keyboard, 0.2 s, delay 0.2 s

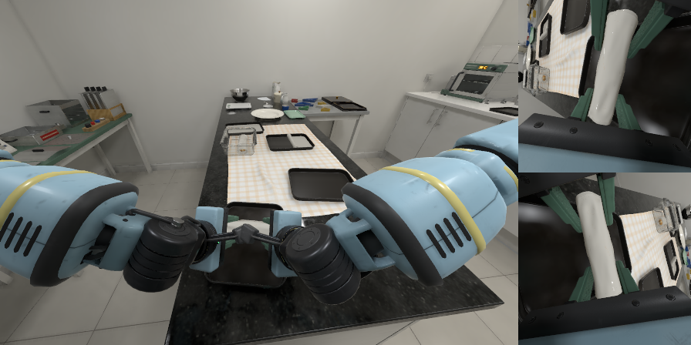R 20 360 263, -29 66 69, 6 -71 70, 40. L -66 361 269, 30 68 67, -6 72 -69, 41. Base. Head 0 35. Camera 412, 0 57 82, 100 0 0

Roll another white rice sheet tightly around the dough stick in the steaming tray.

R> r1 i1 x2 L> s2 i1 x2
